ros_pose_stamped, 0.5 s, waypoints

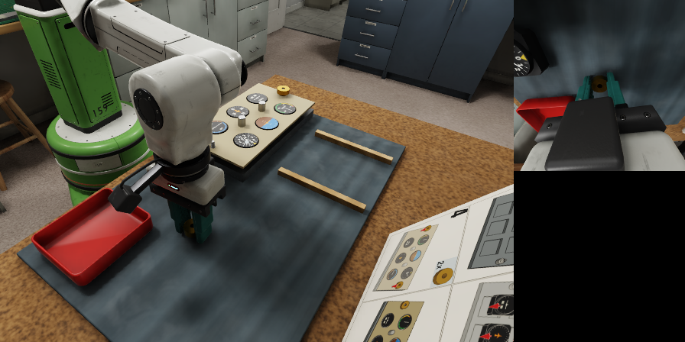R 805 -434 21, 0 0 -100, 100 2 0, 29. Camera 1037 -670 421, -35 66 -66, 87 50 4
pose: {position: {x: 0.8045, y: -0.4343, z: 0.0213}, orientation: {x: 0.698, y: 0.716, z: 0.002, w: 0.001}}
gripper: {position: 0.0286}

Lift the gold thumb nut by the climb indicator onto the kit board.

pose: {position: {x: 0.8041, y: -0.4336, z: 0.0210}, orientation: {x: 0.698, y: 0.716, z: 0.002, w: 0.001}}
gripper: {position: 0.0426}
